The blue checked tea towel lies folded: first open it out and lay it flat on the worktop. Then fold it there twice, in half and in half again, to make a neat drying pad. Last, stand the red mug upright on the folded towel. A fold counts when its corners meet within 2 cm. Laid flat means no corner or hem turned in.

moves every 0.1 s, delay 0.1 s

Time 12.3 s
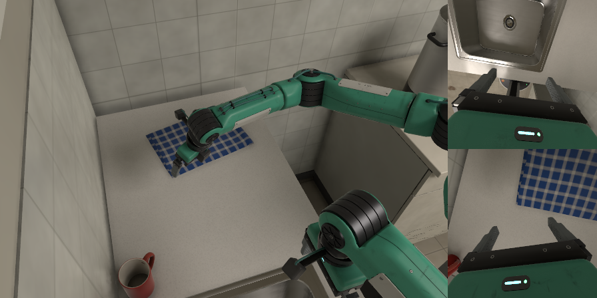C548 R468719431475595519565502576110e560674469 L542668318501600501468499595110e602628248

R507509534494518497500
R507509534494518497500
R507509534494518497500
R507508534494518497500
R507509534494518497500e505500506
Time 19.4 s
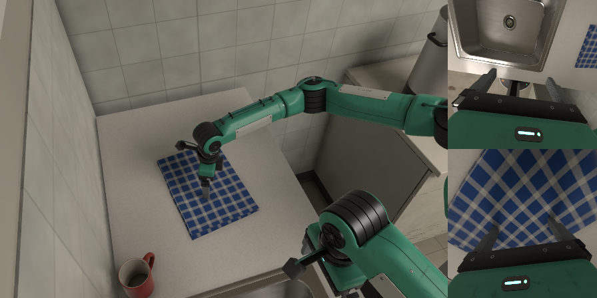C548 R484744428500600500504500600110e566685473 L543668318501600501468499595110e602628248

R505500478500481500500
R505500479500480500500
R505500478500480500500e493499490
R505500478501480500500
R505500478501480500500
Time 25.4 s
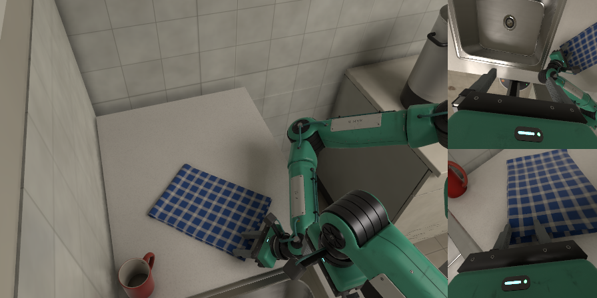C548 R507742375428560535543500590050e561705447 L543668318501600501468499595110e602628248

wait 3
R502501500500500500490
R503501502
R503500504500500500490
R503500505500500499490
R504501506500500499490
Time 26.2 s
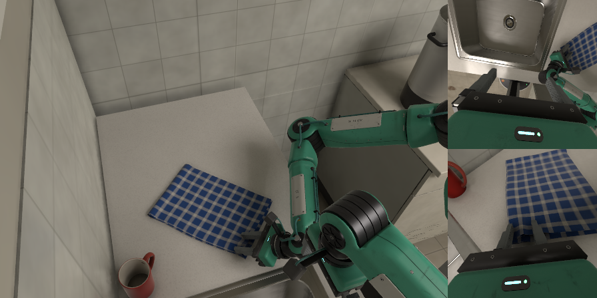C548 R508742376428560534543500590030e561705448 L543668318501600501468499595110e602628248

R504501506500500500490
R504500506500500500490
R504500506500500500490
R504501506500500500490
R504500505500500500495
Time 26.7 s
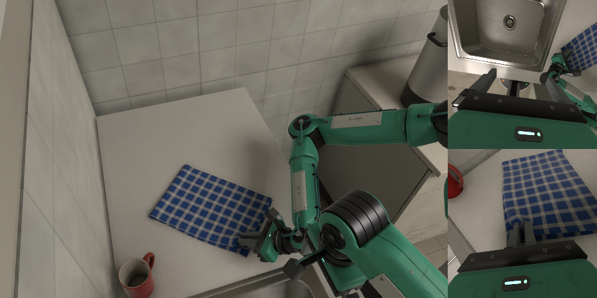C548 R509742379428560534543501590011e562705451 L543668318501600501468499595110e602628248

R504500505501500499495
hold
R502499502
R501495502
R499488503500500500490
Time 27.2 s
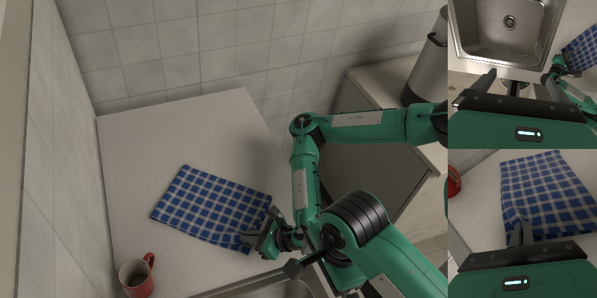C548 R510742380428560534543500590005e563705453 L542668318501600501468499595110e602628248

R498480504
R498476505
R498478504e496489503
R499483503e496490502
R500490502
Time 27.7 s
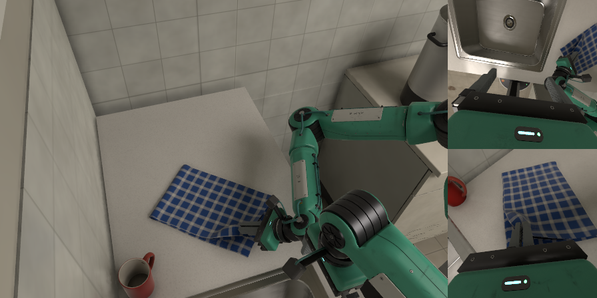C548 R508732383428560534543500590004e561700455 L543668318501600501468499595110e602628248

R501496501
hold
hold
R496492504499497498500
R489485509499494495500
R482478515498490492500
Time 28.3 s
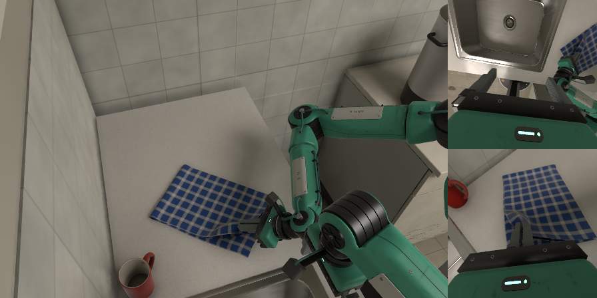C548 R507730384428562532540500591004e562697459 L542668317501600501468499595110e602628248

R478474519498487490500
R477471521497485490500
R476470521497485490500
R476471521498484490500
R475474521500483491500
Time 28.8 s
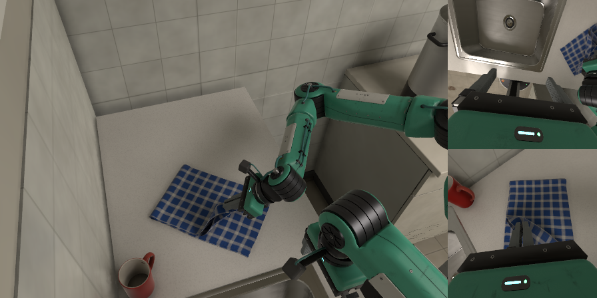C548 R496718393434574514520499598004e565687471 L543668318501600501468499595110e602628248

R475476520502482492500
R476480519503482493500
R477483518504482495500e501485506
R478486518505482497500
R478487517506481498500
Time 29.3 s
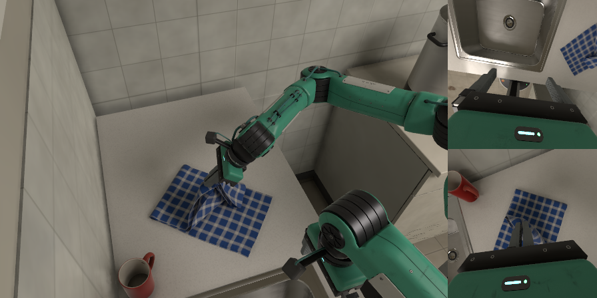C548 R481706405445583496485494599004e568676479 L542668318501600501468499595110e602628248

R478488517506481497500
R478488516506482497500
R478487516506482497500
R479487516506481498500
R479487517506481498500
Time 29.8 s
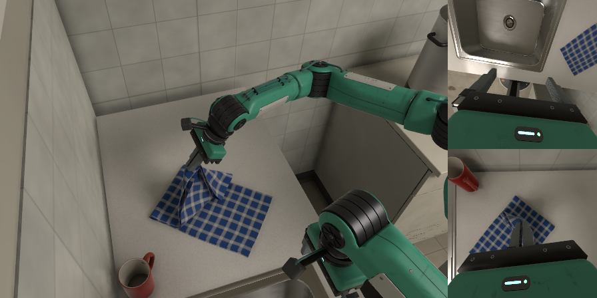C548 R469700414452587487452487587004e566672477 L542668318501600501468499595110e602628248

R479487517506481497500
R478487517506481497500
R478487516506481498500
R479488516506482498500
R483489513505485498500
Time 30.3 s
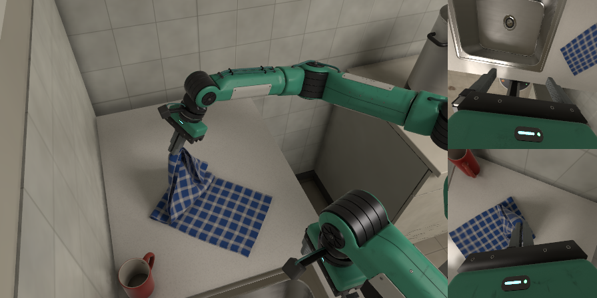C548 R457695422463591480425483564004e559668468 L542668318501600501468499595110e602628248

R488491509504489498500
R495494505503494499500
R499497502
hold
hold
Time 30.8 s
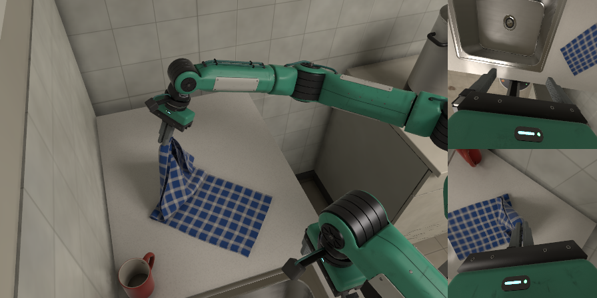C548 R452692426468592480417483552004e556665464 L542668318501600501468499595110e602628248

hold
hold
hold
hold
hold
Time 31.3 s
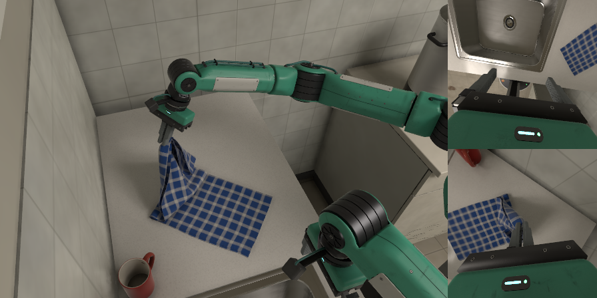C548 R452692426468592480417483553004e556665464 L542668318501600501468499595110e602628248

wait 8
L502500501501499500500
L502502506503498500500
L502505513506495499500e497504503
L502509521510492498500e495507504
L502511529513489497500e494509505
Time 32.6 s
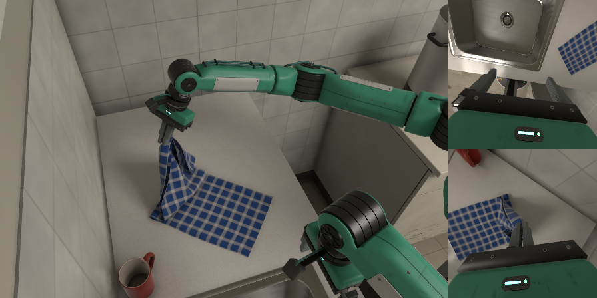C548 R452692426468592480417483553004e556665464 L543669322502600507463494593110e601629248

L503512536516486495500e493513505
L503511542519482492500e492515506
L504510548522479489500e491518507
L504508553524476486500e491519507
L503505557525472482500e490521509
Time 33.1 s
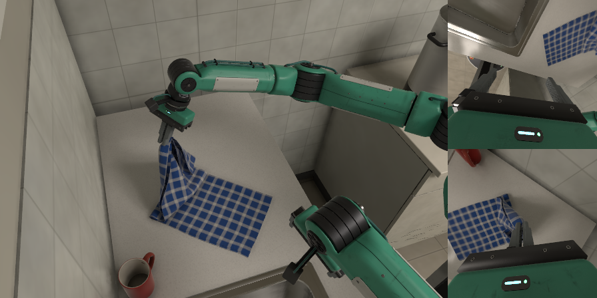C548 R452692426468592480417483553004e556665463 L543676343508591540435475571110e598636251

L501499559527469478500e490523509
L499495559528467472500e491525509
L495491556529465467500e491529509
L489488552529464462500e491529511
L484486546529463456500e492530511
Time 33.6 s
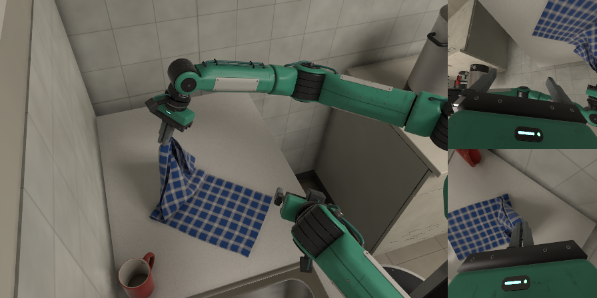C548 R452692426468592480417483553004e556665464 L542675371509562578402490519110e594645255

L477487539529463452500e493532511
L470491531529464449500e493533512
L465497522529465446500
L461506513530466444500
L460516506530467444500
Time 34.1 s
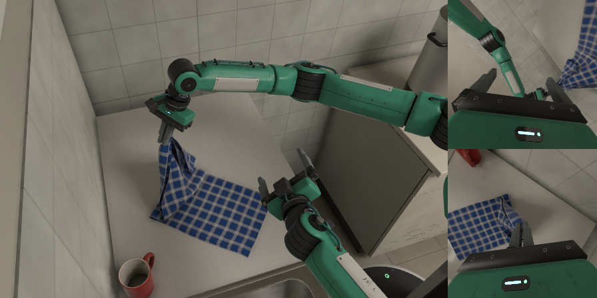C548 R452692426468592480417482553004e556665464 L527670390483516597436573477110e591659260

L461526499529467444500
L465535493528468445500
L471544489527469447500e500528513
L477553486526469450500e500525514
L484557484524469454500e501524514
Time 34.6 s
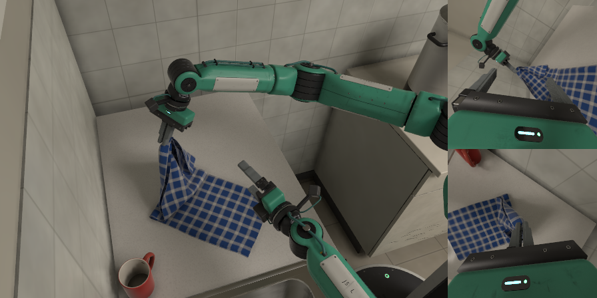C548 R452692426468592480417482553004e556665464 L506688388436510576541588523110e590677268

L492558483521470457500e501523514
L500557484519472461500e501520514
L507554485516474466500e501517513
L511549485513475470500e502515511
L514544487510478474500e502514510
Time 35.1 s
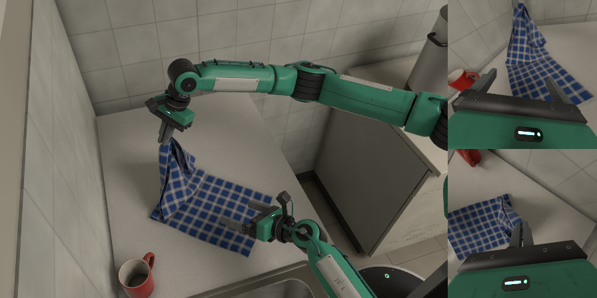C548 R452692426468592480417483553004e556665463 L504715382422537550562535571110e591686272

L515537490508481479500e501510510
L514530492506485483500e501507507
L512521493504488488500e500505507
L509514495502492492500e500504505
L506507497501496495500
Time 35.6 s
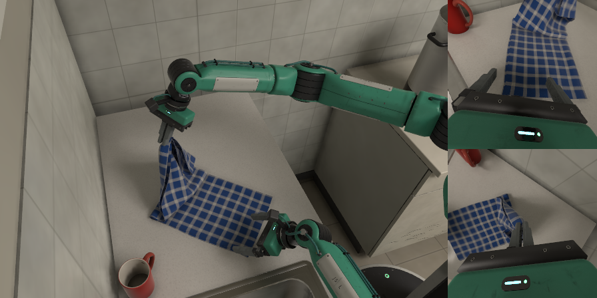C548 R452692426468592480417483553004e556665463 L511735377426560532541502591110e592692276

hold
hold
hold
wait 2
L503498499
hold
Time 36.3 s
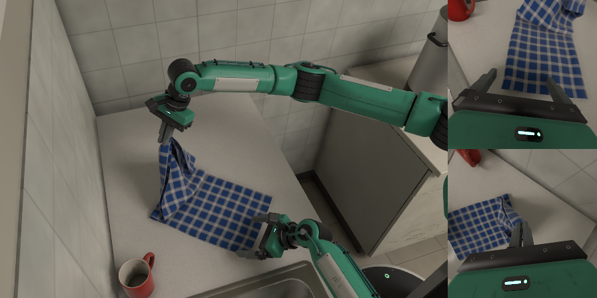C548 R452692426468592480417483553004e556665463 L511736376428562531539500592110e592692276

hold
hold
L499501498500500500465
L498503496500500500460
L499504496500500500460
L500504498500500500460
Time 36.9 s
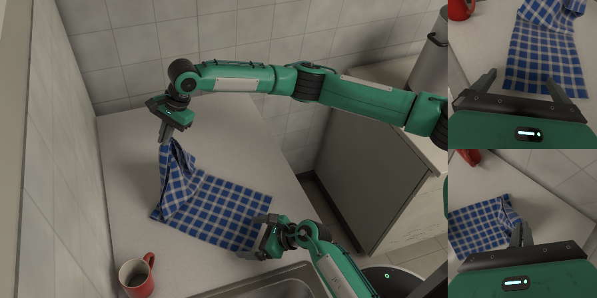C548 R452692426468592480417483553004e556665463 L511737375428562531539500592110e592692276

L501504499500500501460
L502503500500500501463
hold
hold
hold
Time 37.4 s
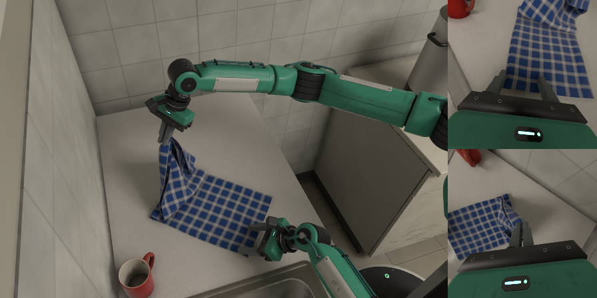C548 R452692426468592480417483553004e556665463 L511739375427562531539500592070e592694276

hold
hold
hold
L501500499
L501501499
L501503499
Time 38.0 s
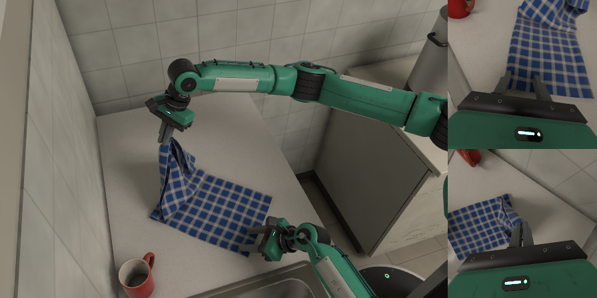C548 R452692426468592480417483553004e556665463 L511739375427562531539500592050e592694276

L501504500
L502504500
L502503500
L501503499
L501504499
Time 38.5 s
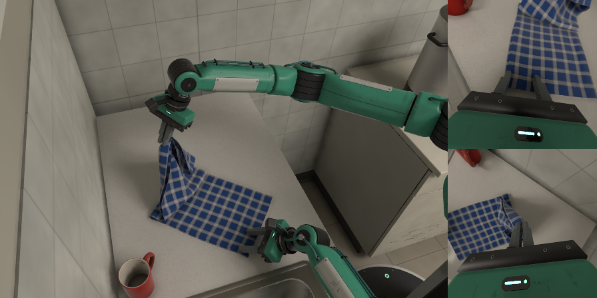C548 R452692426468592480417483553004e556665463 L511741375427561531539500592049e593695276

L501499499
hold
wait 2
L502499499
hold
hold
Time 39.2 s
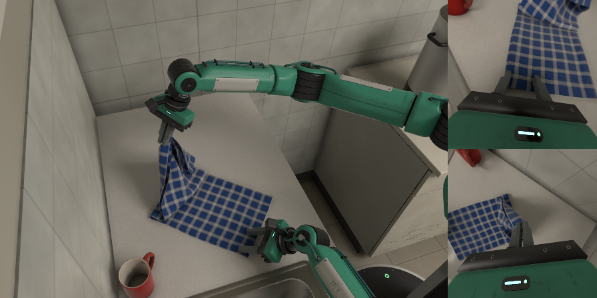C548 R452692426468592480417483553004e556665463 L511741375427561531539500592050e593695276

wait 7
L502499501500500500490
L503499503500500500490
L503499504500500500490
L503499504500500500490
L503499504500500500490
L503499504500500500493
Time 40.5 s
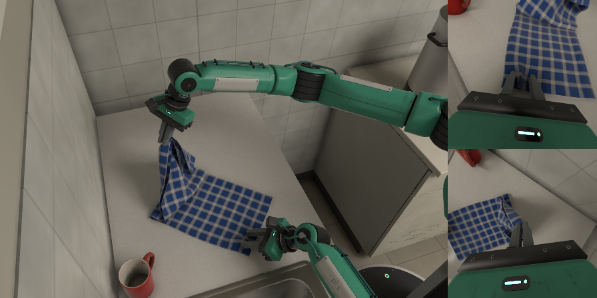C548 R452692426468592480417483553004e556665463 L511741377427562531539500592030e593696278

L503499503
hold
hold
hold
L502499501500500500491
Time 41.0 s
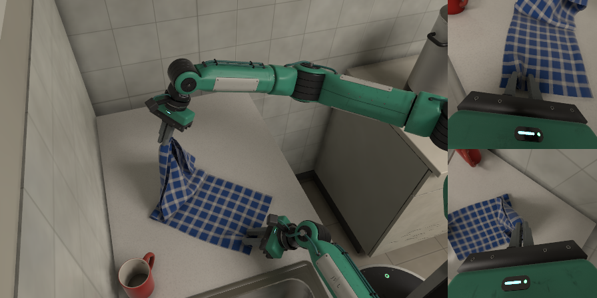C548 R452692426468592480417483553004e556665463 L512741378427562531539500592023e593696279

L503499503500500500490
L503499504500500500494
L503499504500500500494
L503499504
L503499504500500500495
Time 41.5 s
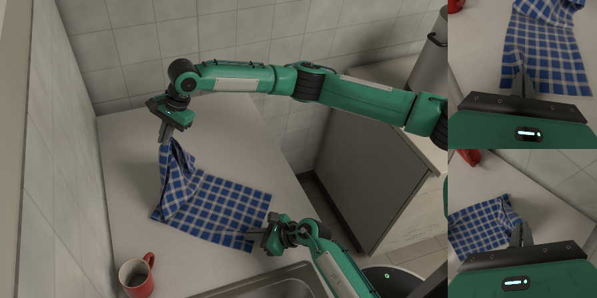C548 R452692426468592480417483553004e556665463 L513742380428562531539500592004e593696280

L503499502
R502498500 L503498501
R502499503503497500500 L503494500
R503499508506493501500 L504489501500502500500
R504499512510489502500 L506482502500503500500
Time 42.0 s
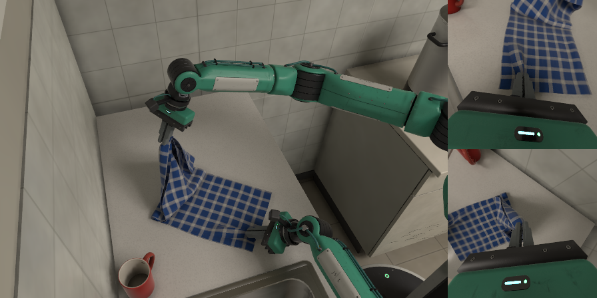C548 R452693427468593481415481550004e556665463 L514740381428562531539500592002e592696281

R505499516512487502500 L508479504501503500500e496487496
R505500518513486502500 L510477504500503500500
R504501519512485502500 L512477502500504500500
R504504521510484502500 L517480499500504500500
R505506522508482502500 L523482495500505499500
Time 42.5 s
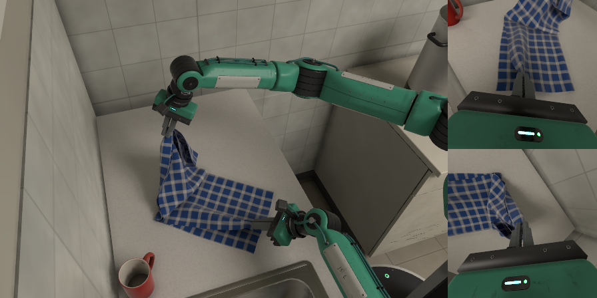C548 R453694437468594492407470519004e558664467 L519729383430562536546500589002e591690276

R506509524505481502500 L529485492499506499500
R506511524502481502500 L533487489499506499500e503491478
R505513525501481502500 L535488488499506499500e504491477
R505512525501481502500 L536488488499506498500e504490477
R505512525502481502500 L536489488499506498500e505491478
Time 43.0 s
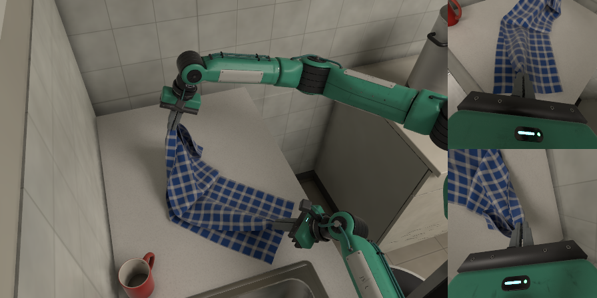C548 R455700451468594486407466485004e563666474 L536722378435564542555500584002e593685265

R505512524502480502500 L535489488499506498500
R505512525501480502500 L535489488499507498500
R505512525501481502500 L535489488499507498500
R505512525502481502500 L535489487499506499500
R505512523502481502500 L534489488499506499500e506490481
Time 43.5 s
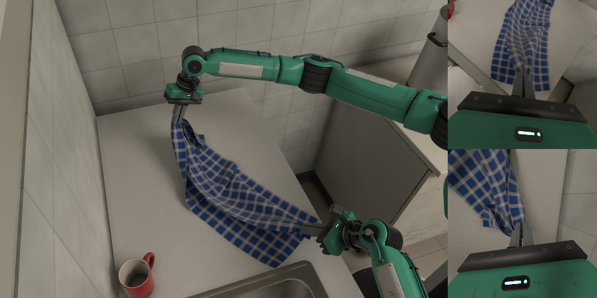C548 R457707464471593477419464453004e565668477 L553716372442566548564500577002e596682254

R505509520501484502500 L529490490499505499500e504488485
R504506514501488502500 L522492493499504499500
R503502508501493501500 L513496496
R502500502
hold
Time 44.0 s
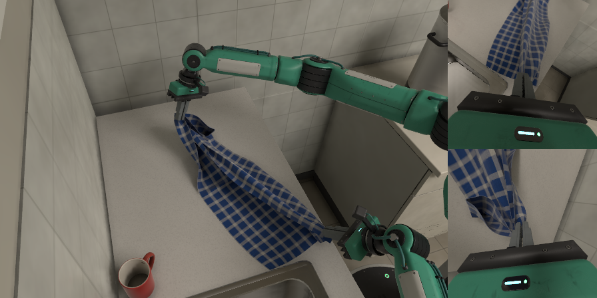C548 R458711471474593473430462439004e565669476 L563713369445567550568500573002e598678249

L501499499
hold
hold
hold
hold
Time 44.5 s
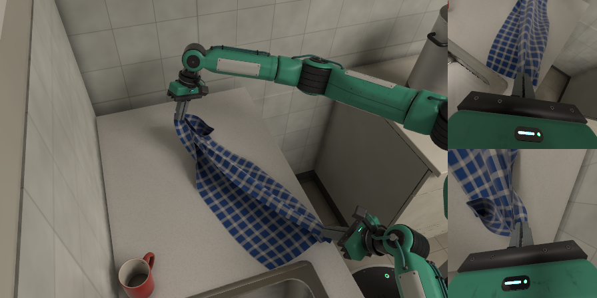C548 R458711471474593473430463439004e565669476 L563713369445567550568500573002e598678249

hold
hold
hold
hold
hold
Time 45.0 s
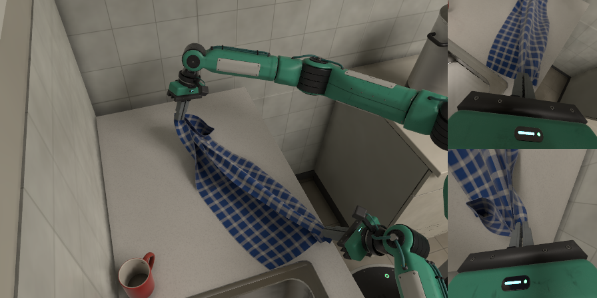C548 R458711471474593473430463439004e565669476 L563713369445567550568500573002e598678249

hold
hold
hold
hold
R502498499500500500509
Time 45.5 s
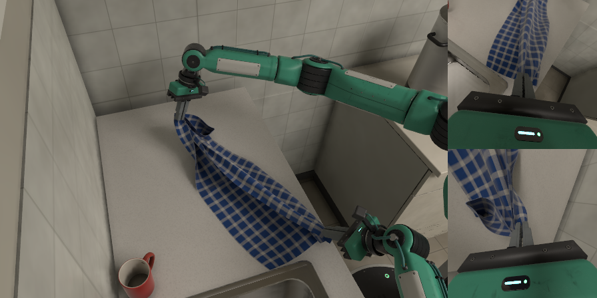C548 R458711471474593473430463439004e565669476 L563713369445567550568500573002e598678249

hold
R502498500500500501509
R502498502
R501498505501500502500
R501498505501501502500
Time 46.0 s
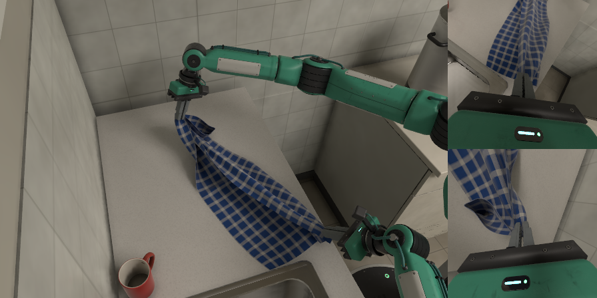C548 R458711472473592473430462439005e565669477 L563713369445567550568500573002e598678249

R501498505501501502500
R501498505501501502500
R501499506
R501499506501501501500
R501498506501501502500
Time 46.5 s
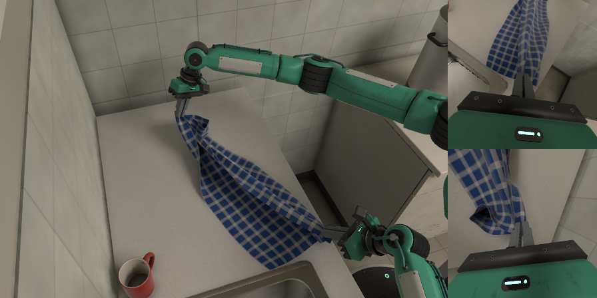C548 R457711475470592475430461440005e566669478 L563713369445567550568500573002e598678249

R501498506502501502500
R501498506501501502500
R501498505501501502500
R501499505501500502500
R501499505501500502500
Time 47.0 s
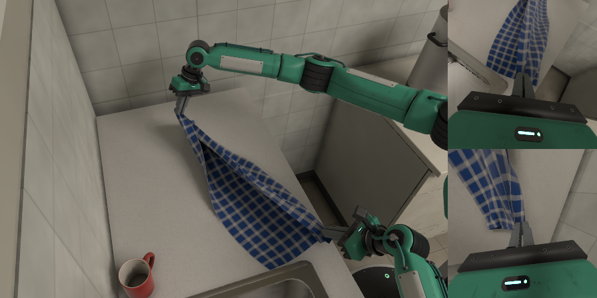C548 R457711478467592477430460440005e567669479 L563713369445567550568500573002e598678249

R501498506501501502500
R501498506501501502500
R501498506501501502500
R501498506501501502500
R501498506501501502500
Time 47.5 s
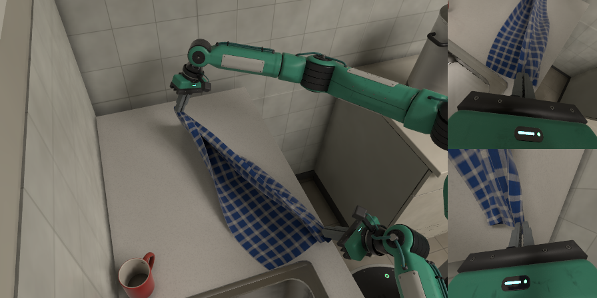C548 R457711482464591479431459440005e568670481 L562713369445567550568500573002e598678249

R501498506501501502500
R501498506501501502500
R500498506502501502500
R500498505501501502497
R501498505501501502500
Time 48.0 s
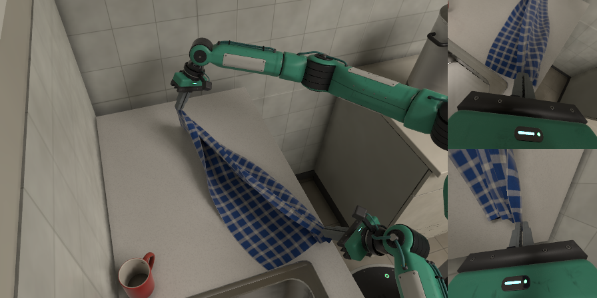C548 R456711485461590481431458441003e569670482 L563713369446567550568500573002e598678249

R501498506501501502500
R501498505501501502500
R501498505
R501499505501501502509
R501498505e499497499
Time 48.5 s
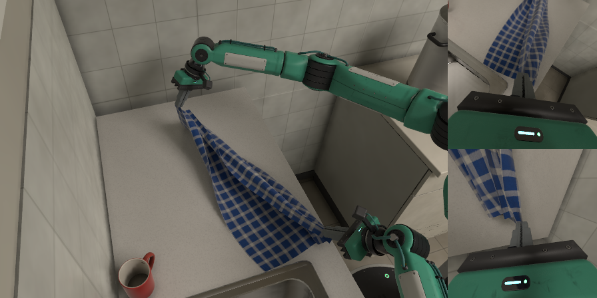C548 R456711488458589483432457441002e570670483 L563713369446567550568500573002e598678249

R502498505501500502500
hold
R502499501
hold
hold
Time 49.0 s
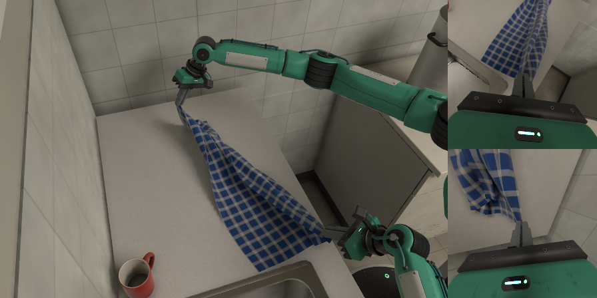C548 R455711490457589483432456441003e571669484 L563713369445567550568500573002e598678249

hold
hold
hold
hold
hold
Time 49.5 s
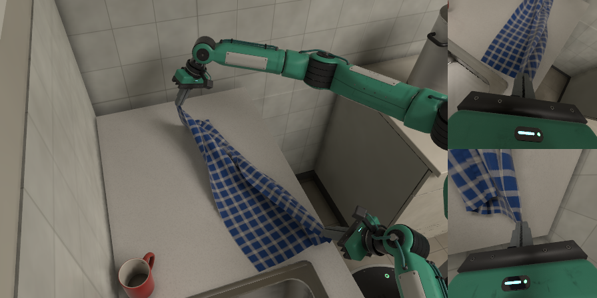C548 R455711490457589483432456441003e571669484 L563713369445567550568500573002e598678249

hold
hold
hold
hold
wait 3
R502498499500500500507 L506506502500502500507
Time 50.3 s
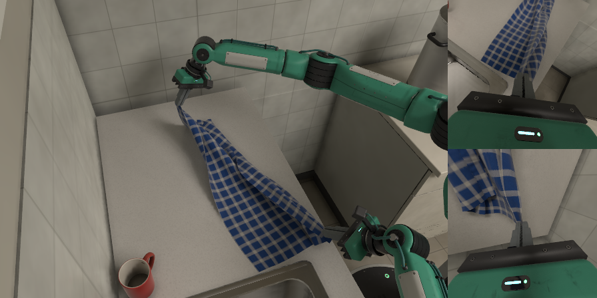C548 R455711490457589483432456441003e571669484 L563713369446567550568500573002e598678249

L512514504500503500500
L517523507501504500500
L521529509501504500500
L523532511500504500500
L522531510500505500500e504521507
